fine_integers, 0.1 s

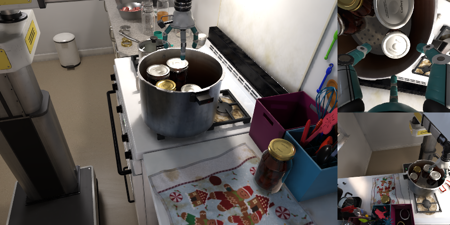R 28 729 1195, 0 1 -100, -98 21 0, 111, tips 0 -63 147, 55 32 147, -55 32 147. Camera 871 439 1627, -73 21 -65, 27 96 1
2782,72862,119517,-19687,24408,108,11052,0,-6306,14692,5489,3176,14694,-5473,3181,14693

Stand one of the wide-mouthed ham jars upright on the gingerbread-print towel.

2526,71603,119499,-19683,24411,115,11085,0,-6324,14711,5517,3203,14689,-5500,3207,14689
